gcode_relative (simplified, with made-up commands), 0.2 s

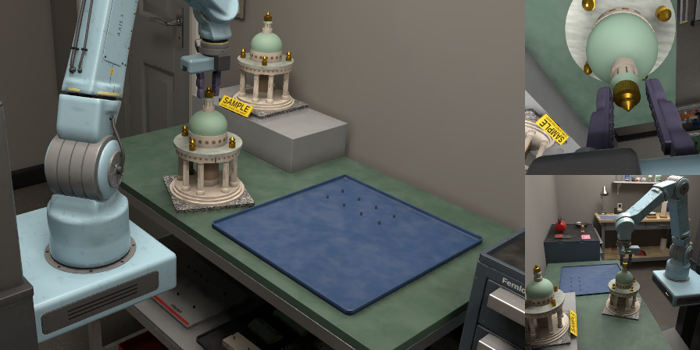R 476 173 262, 0 1 -100, -100 7 0, 29. Camera -429 -1001 729, 61 67 -42, 75 -66 5

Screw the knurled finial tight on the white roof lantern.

G91 G1 X-0.9 Y5.2 Z0.9 A0.0 B0.0 C23.1 S28.7
